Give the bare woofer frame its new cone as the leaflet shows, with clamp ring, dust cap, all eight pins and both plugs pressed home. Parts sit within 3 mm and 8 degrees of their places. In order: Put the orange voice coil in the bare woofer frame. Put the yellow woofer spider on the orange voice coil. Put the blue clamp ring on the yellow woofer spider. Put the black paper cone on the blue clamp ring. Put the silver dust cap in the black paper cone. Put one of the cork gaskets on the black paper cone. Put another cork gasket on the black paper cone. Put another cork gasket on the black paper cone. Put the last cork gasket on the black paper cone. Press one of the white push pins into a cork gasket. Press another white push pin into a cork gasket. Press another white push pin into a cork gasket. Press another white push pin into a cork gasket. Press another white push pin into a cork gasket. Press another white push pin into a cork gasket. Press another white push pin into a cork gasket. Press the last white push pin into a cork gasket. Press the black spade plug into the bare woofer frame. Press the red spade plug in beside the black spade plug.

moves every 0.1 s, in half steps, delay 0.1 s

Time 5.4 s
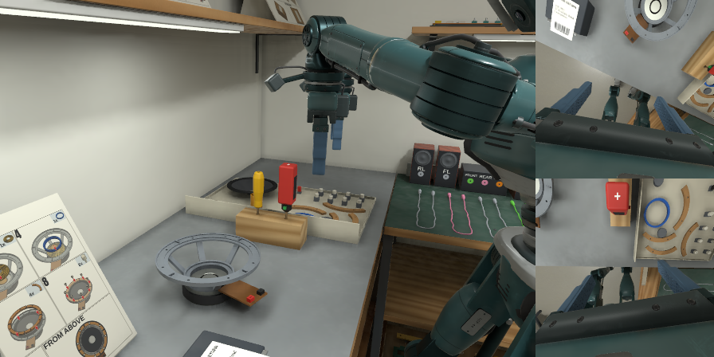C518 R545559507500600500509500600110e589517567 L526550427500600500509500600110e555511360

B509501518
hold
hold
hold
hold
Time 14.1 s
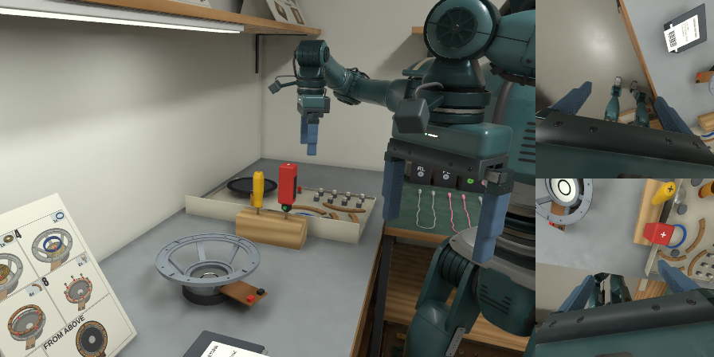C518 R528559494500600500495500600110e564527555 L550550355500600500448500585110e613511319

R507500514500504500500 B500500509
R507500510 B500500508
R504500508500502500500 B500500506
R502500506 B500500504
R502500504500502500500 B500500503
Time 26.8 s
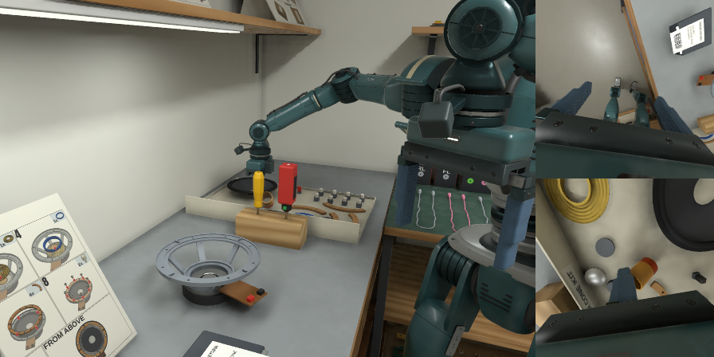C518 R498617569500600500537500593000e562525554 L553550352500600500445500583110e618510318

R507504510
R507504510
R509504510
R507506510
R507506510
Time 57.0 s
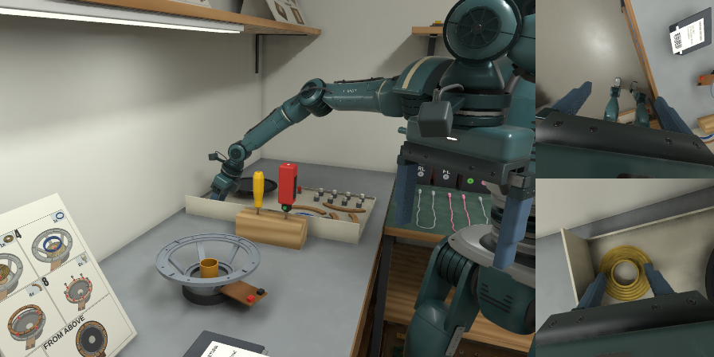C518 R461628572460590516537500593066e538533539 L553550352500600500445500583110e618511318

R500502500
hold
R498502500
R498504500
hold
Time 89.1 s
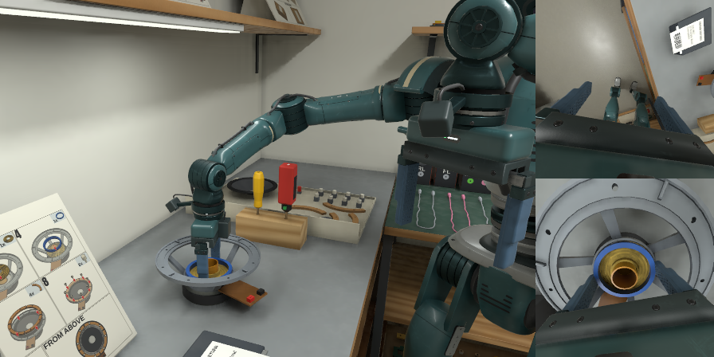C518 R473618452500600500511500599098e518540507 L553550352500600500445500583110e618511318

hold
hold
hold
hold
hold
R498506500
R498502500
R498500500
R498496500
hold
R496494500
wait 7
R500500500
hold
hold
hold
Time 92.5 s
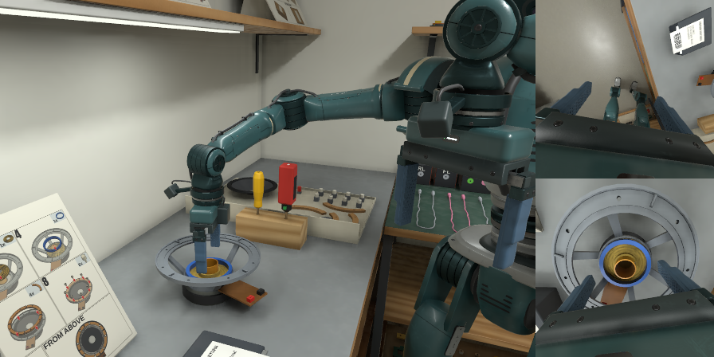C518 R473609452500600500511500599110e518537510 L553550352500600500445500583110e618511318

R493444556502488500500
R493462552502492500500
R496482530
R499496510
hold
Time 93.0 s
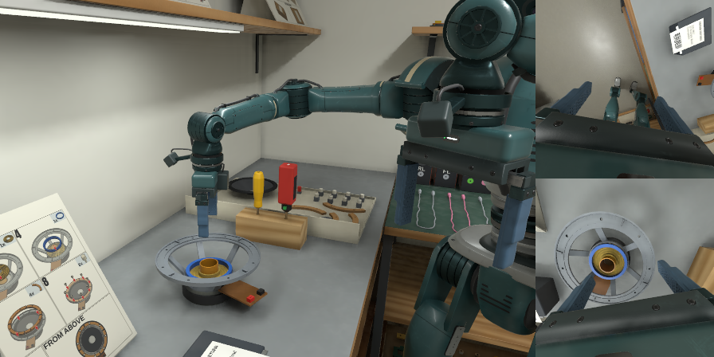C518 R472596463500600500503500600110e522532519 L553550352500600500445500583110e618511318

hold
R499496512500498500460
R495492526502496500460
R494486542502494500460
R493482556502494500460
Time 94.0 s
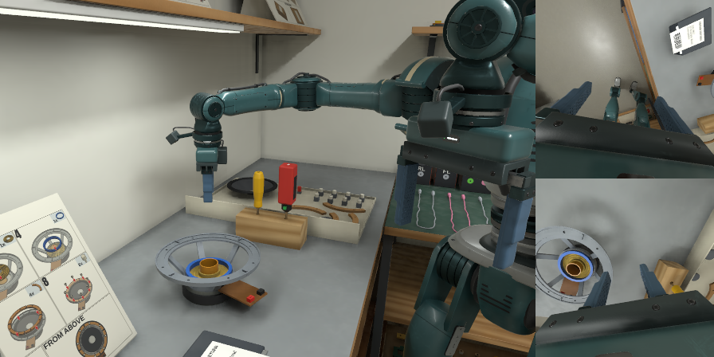C518 R469588491499600505491495600047e530529530 L553550352500600500445500583110e618511318

R504484600506486502500
R508486602506488502500
R512488600506488500500
R517494599506486500500
R521498599506486502500
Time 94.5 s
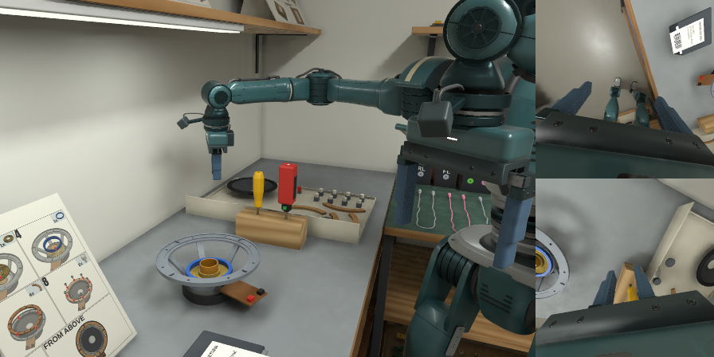C518 R471584519497599510479490597032e540527541 L553550352500600500445500583110e618511318

R527502599508486502500
R529504597508486502500e552496533
R531508594508486504500
R531512594508486504500
R533516594506486504500e549498523 Le498500500
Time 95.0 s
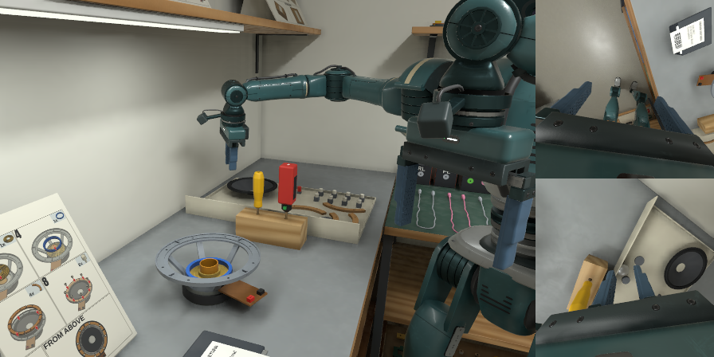C518 R478585546493598516466483592032e554525550 L553550352500600500445500583110e618512318

R535520592506488502500
R535524590508486504500
R537526590508486504500
R541528588506488504500
R543536586506488504500
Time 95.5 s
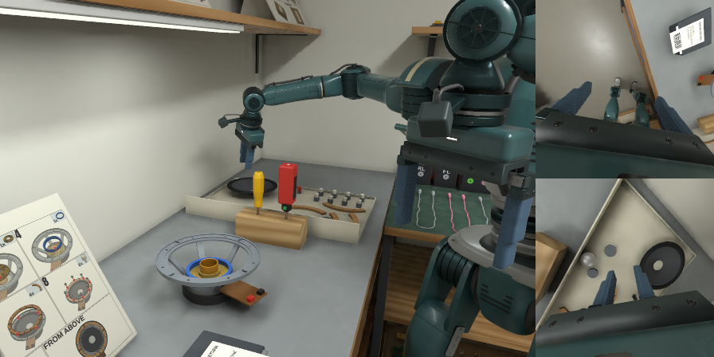C518 R488591571488597521455476586032e567523556 L553550352500600500445500583110e618512318

R542548580506490502500e533508508
R542556574506492502500
R535558562504492504500
R529554548504494502500
R522546537504496502500
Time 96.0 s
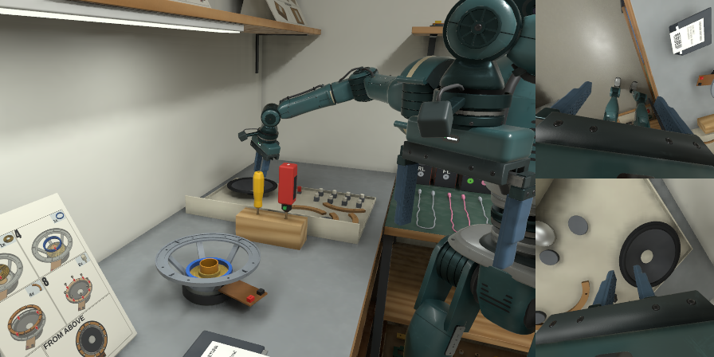C518 R499606591484596524448471580032e575525557 L553550352500600500445500583110e618511318

R518536527502496502500
R513524515
R508512508
hold
hold
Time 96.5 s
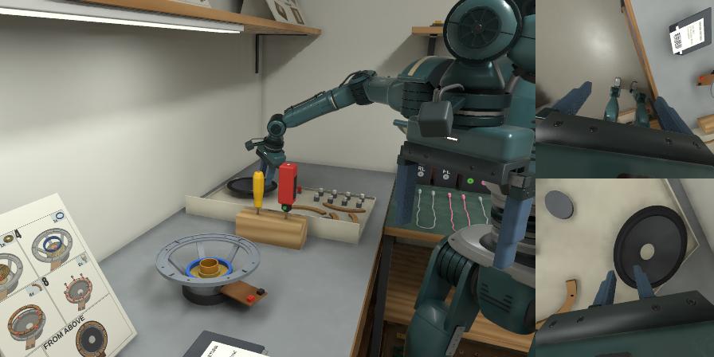C518 R503613596483595525446469578032e575527557 L553550352500600500445500583110e618511318

R500500500
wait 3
R500506500500498500500
R502510502
R502512502
R502512502
R502510500
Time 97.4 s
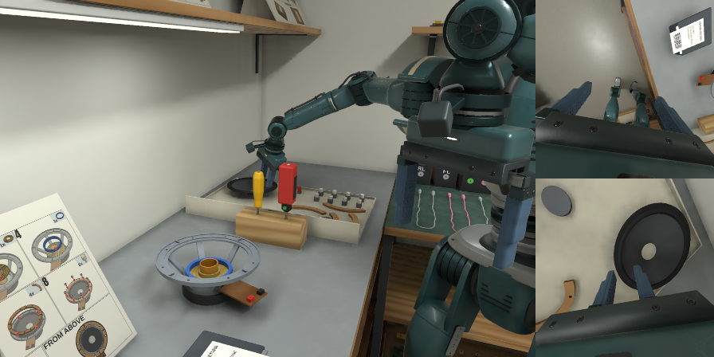C518 R503615597482595525446469578032e575528557 L553550352500600500445500583110e618511318

R502510500
R502512500
R500512500
R500512500
R502512500
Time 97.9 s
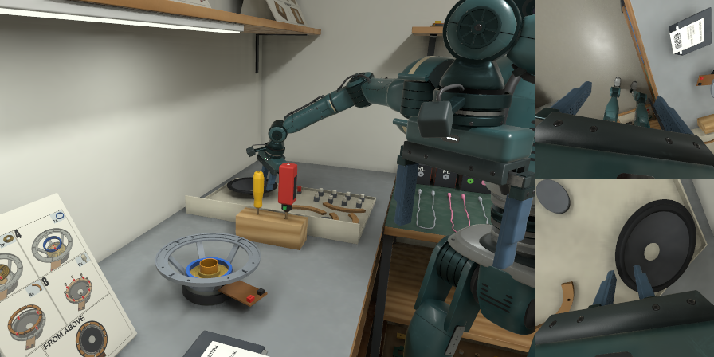C518 R504618597482595525446469578032e574529557 L553550352500600500445500583110e618511318

R502512500
R500510500
R500510500
R500510500
R500510500
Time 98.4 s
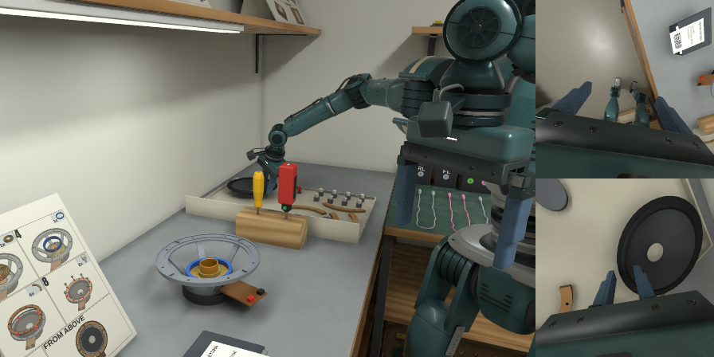C518 R504621597482595525446469578032e573530557 L553550352500600500445500583110e618511318

R500508500
R500504500
hold
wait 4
R500502500
R500504502
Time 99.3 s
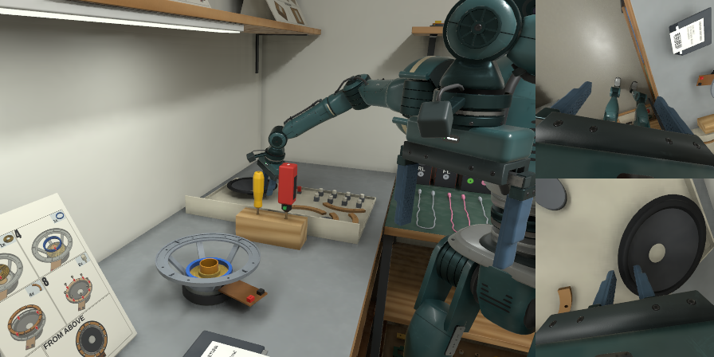C518 R504623597482595525446469578032e572530557 L553550352500600500445500583110e618511318

hold
hold
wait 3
R500500500502500500495
hold
hold
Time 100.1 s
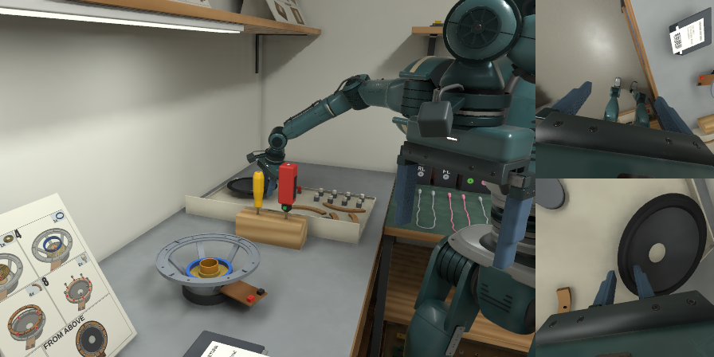C518 R504623597482595526446469578027e571530557 L553550352500600500445500583110e618511318

R498500500500500500495
hold
R500500500498500500495
hold
R502500500500500500495
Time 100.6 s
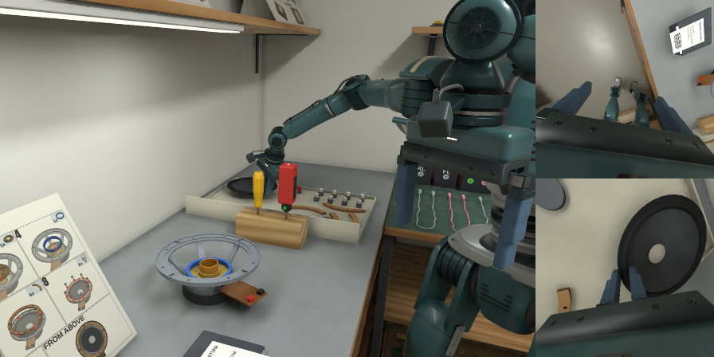C518 R504623597482595525446469578017e571530556 L553550352500600500445500583110e618511318

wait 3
R500500500500500500495
hold
hold
R500496500
R500494500
R500490500
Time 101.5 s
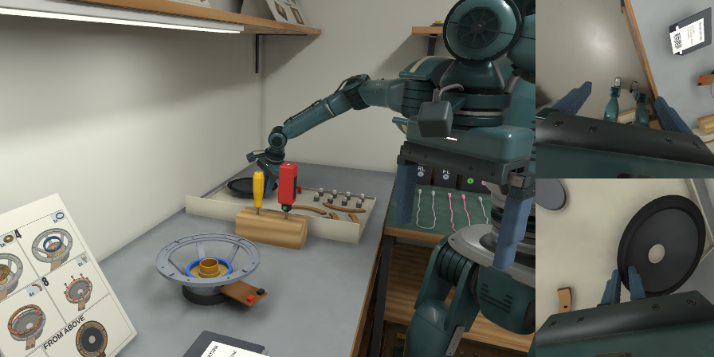C518 R504623597482595525446469578015e572530557 L553550352500600500445500583110e618511318

R500488500
R498486500
R500486500
R500486500
R500486500
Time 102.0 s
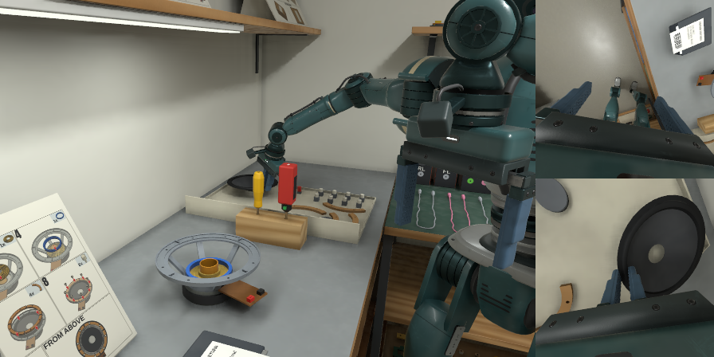C518 R504619597482595525446469578015e573529557 L553550352500600500445500583110e618511318

R500488500
R500490500
hold
hold
hold
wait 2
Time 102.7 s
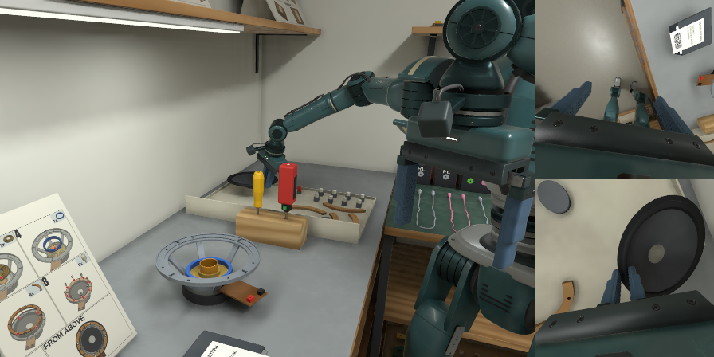C518 R504617597482595525446469578015e574528557 L553550352500600500445500583110e618511318

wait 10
R500492498
R498480498
R496466494
R493456490e518490503
R491446482
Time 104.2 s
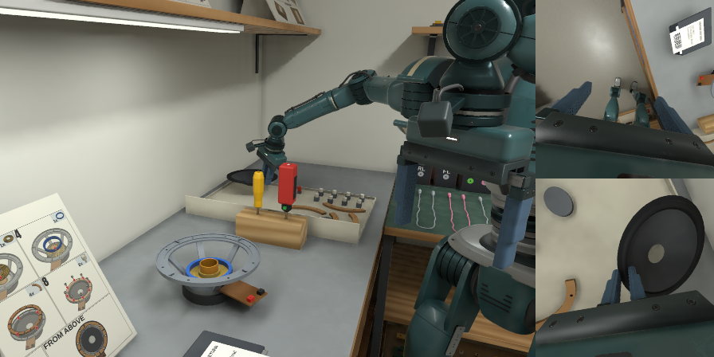C518 R503613596482595525446469578015e576526558 L553550352500600500445500583110e618511318

R487440475
R482436459
R477438445
R472446433
R470454428
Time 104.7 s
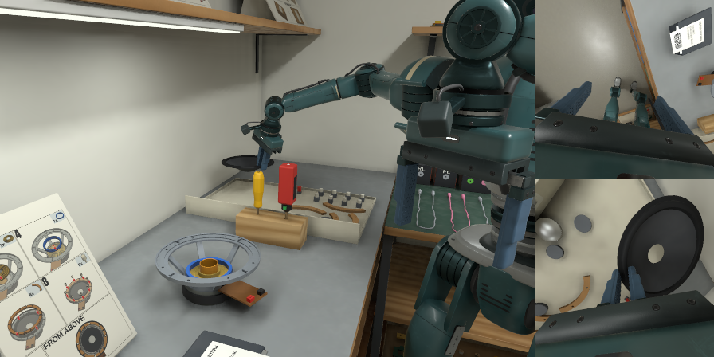C518 R499596587482595526446469578015e579521558 L553550352500600500445500583110e618511318

R468462424e484500497
R468468420
R465472416
R465478416
R463484418
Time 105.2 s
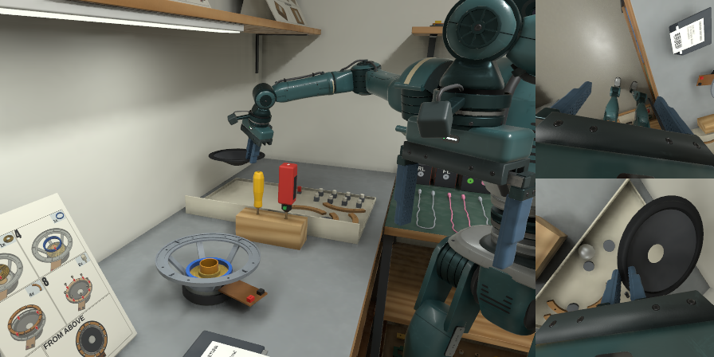C518 R490586565482595526446469578015e574520557 L553550352500600500445500583110e618512318

R463488418
R465492418
R465492416
R467494414
R469498414
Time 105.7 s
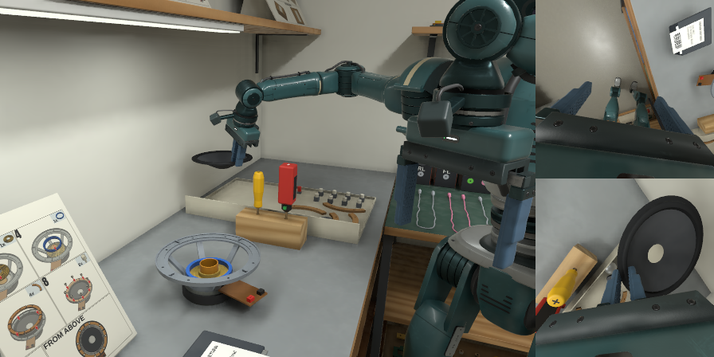C518 R481582542482595526446469578015e561522553 L553550352500600500445500583110e618512318

R471500413500502500500
R473502409500506500500
R479504407500508500500
R483504407500508500500
R491504406500508500500
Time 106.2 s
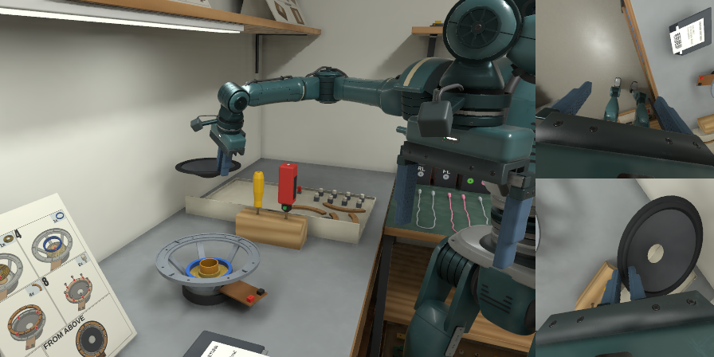C518 R473583517484595526449469580015e545526544 L553550352500600500445500583110e618512318

R497506408500508502500e452508459
R501508410500506502500
R503510410500506500500
R505508410500508500500
R505506408500508500500e457506444
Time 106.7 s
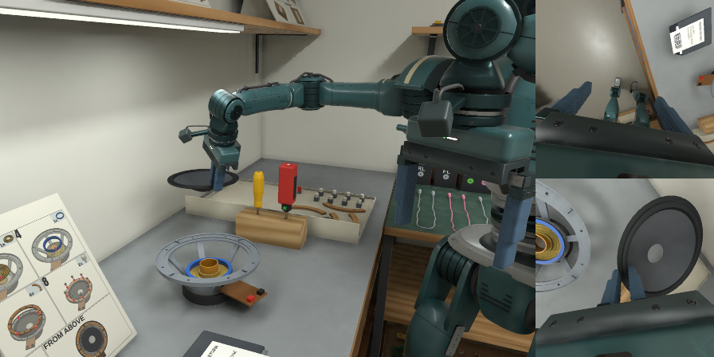C518 R472584492485595528455468583015e531530532 L553550352500600500445500583110e618511318

R507506407498506500500
R509506407498506500500
R513508409
R515510409
R517510411
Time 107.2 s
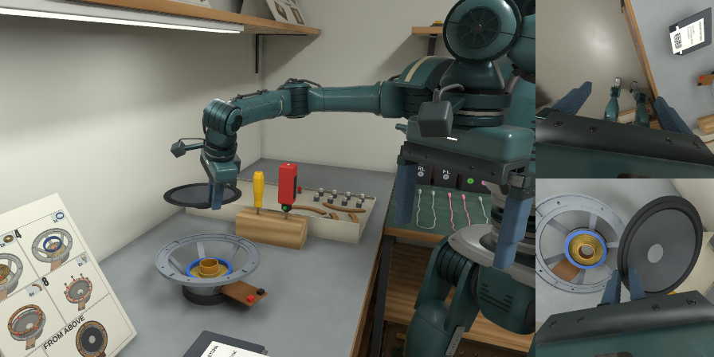C518 R475586466487595528460469586015e520532515 L553550352500600500445500583110e618511318

R519510413
R521512415e478506431
R523516415
R518518425
R513524441
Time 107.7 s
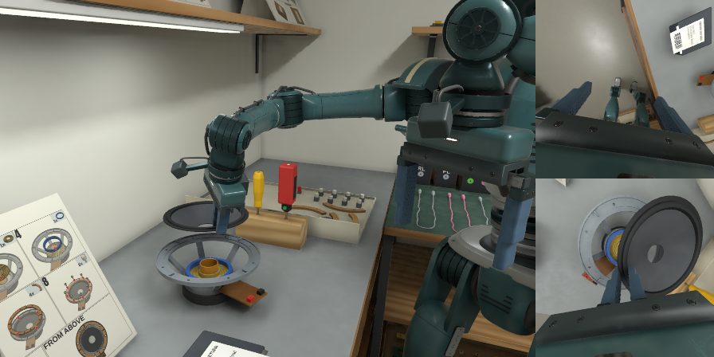C518 R480590442487595528460469586015e514535497 L553550352500600500445500583110e618512318

R506530464
R503534484
R502526494
R500514498
R500506500
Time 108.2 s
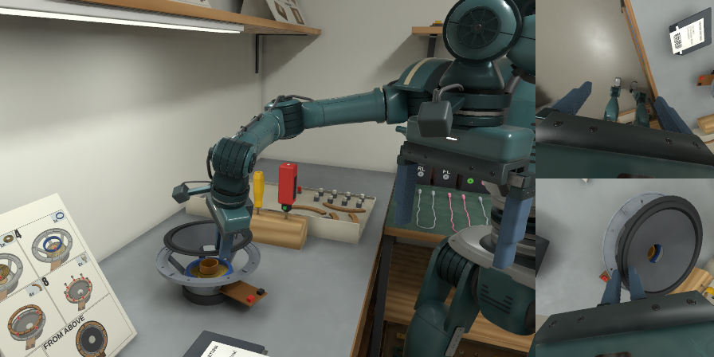C518 R482597433487595528460469586015e514539488 L553550352500600500445500583110e618512318

R500502500
hold
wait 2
R500500500502500500500
R500504500
R500508500
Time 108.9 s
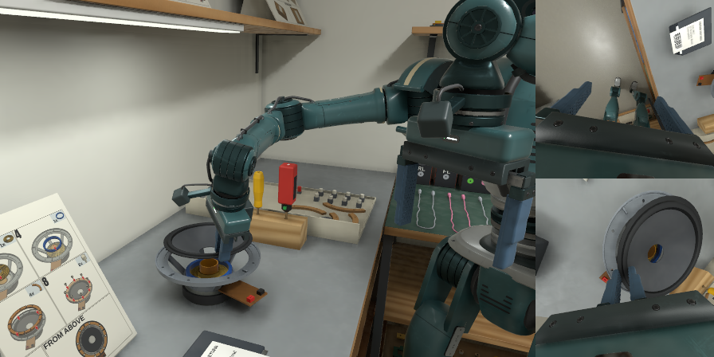C518 R482598433487595528460469586015e514540488 L553550352500600500445500583110e618512318

R500510502502500500500
R500510502
R500512500502500502500
R500512500
R500512500502500500500
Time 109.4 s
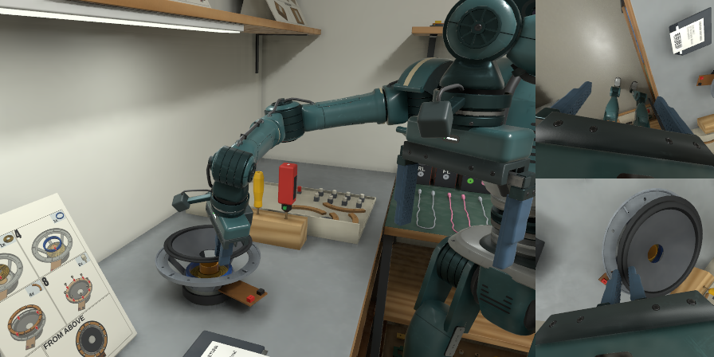C518 R482601433487595530460467586015e514541487 L553550352500600500445500583110e618512318

R498512500
R498510500502500500500
R500510502502500502500
R500510500502500502500
R500506500
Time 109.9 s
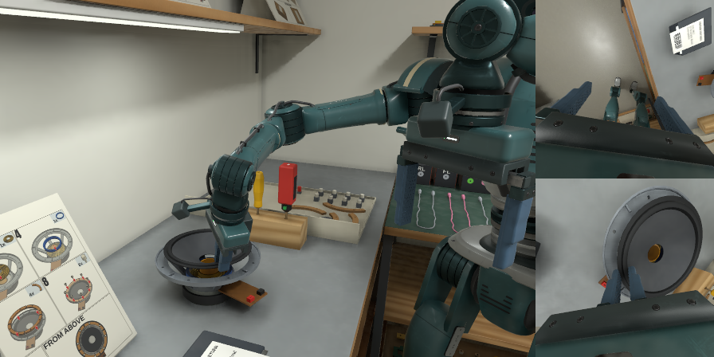C518 R482604433486594531460466585015e514542486 L553550352500600500445500583110e618512318

R500504498
R500502500
hold
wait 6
R500500498
R500502498
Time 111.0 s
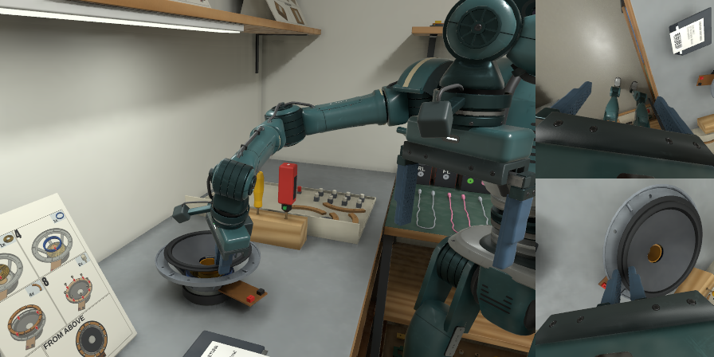C518 R482605433486594532460466585015e514543486 L553550352500600500445500583110e618512318

hold
hold
R500502500
R500504500
hold
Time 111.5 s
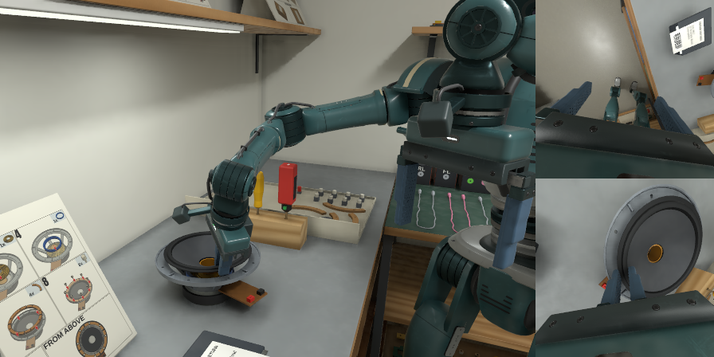C518 R482606433486594532460466585015e514543486 L553550352500600500445500583110e618512318

R500502500
R500502500
R500504500
hold
R500502502
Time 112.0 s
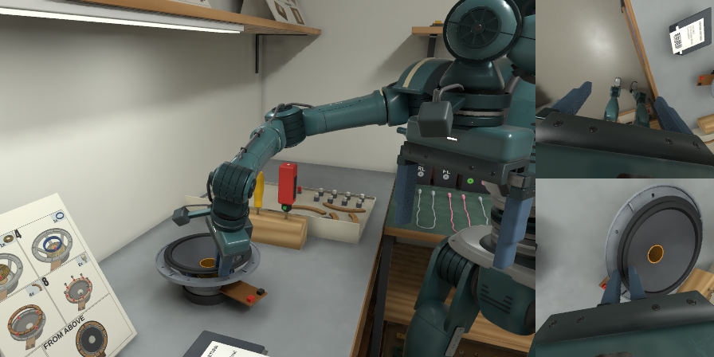C518 R482607433486594532460465585015e514543486 L553550352500600500445500583110e618512318

hold
R500502500
R500502500
R500502500
R500502500
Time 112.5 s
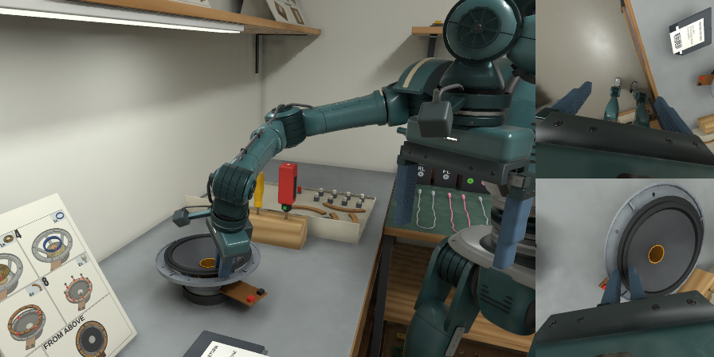C518 R482607433486594532460466585015e514544486 L553550352500600500445500583110e618512318

R502502500
R500502500
R500502500
R500500500
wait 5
R500500500502500500515
R500498500502500500510
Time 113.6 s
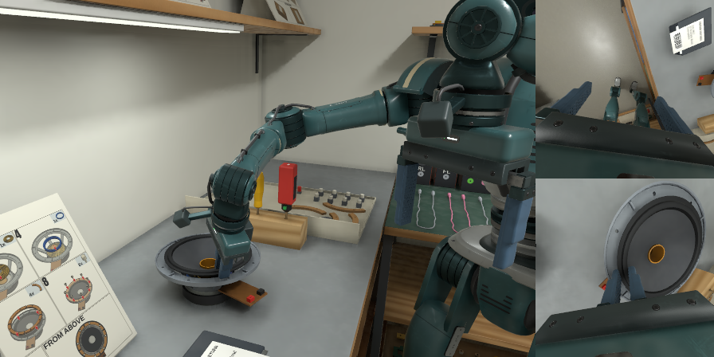C518 R482608433486594532460465585015e514544486 L553550352500600500445500583110e618512318

hold
hold
hold
hold
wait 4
R500490500
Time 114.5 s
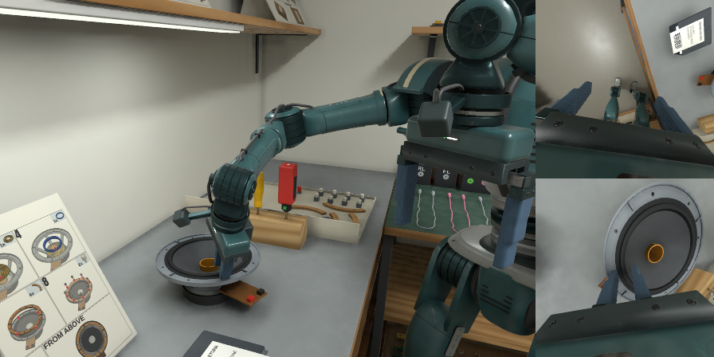C518 R482607433486593533460465585024e514544485 L553550352500600500445500583110e618512318

R500476500498500498500
R498460500496500498500
R494452502494498498500
R477450517486496495500
R460454536479496489500
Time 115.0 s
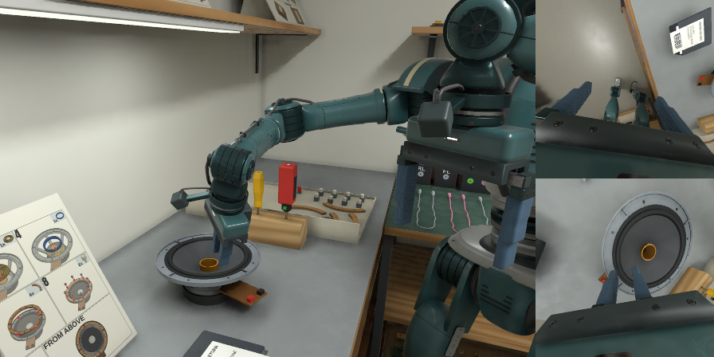C518 R481598433487595528459469586025e514541487 L553550352500600500445500583110e618512318

R447462549475496487500
R443468553475496487500
R449472555477494489500
R457476552481494491500
R464484546488496493500
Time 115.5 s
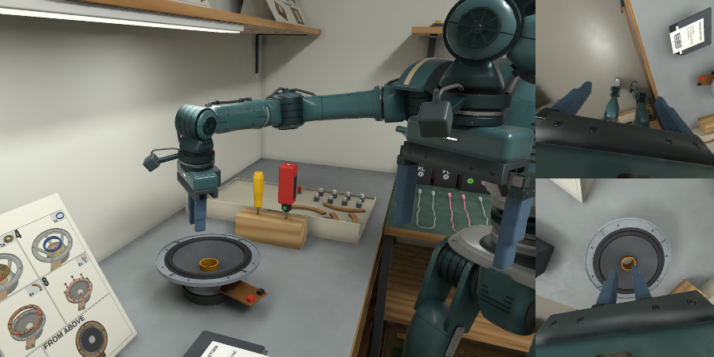C518 R467588447497600506452493588025e515537501 L553550352500600500445500583110e618512318

R472490534492498496500
R485494519494498498500
R495496510
hold
R498502502500500500500
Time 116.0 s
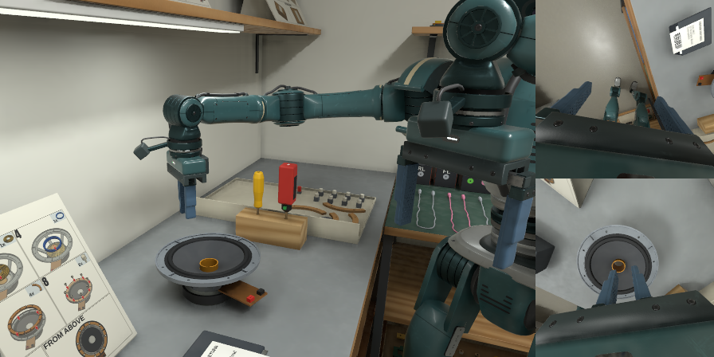C518 R462586454500600500450500587025e517536505 L553550352500600500445500583110e618512318

hold
hold
hold
R510504495e502494504
R519510489
R527518482
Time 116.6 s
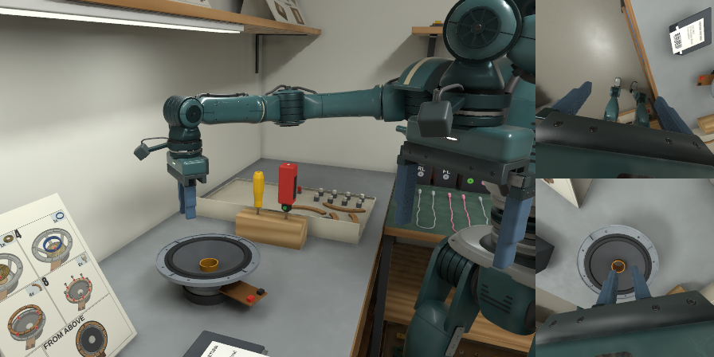C518 R463587453500600500450501587025e517535506 L553550352500600500445500583110e618511318

R537528478
R544540472
R550552467
R546558469
R535558474502500498500
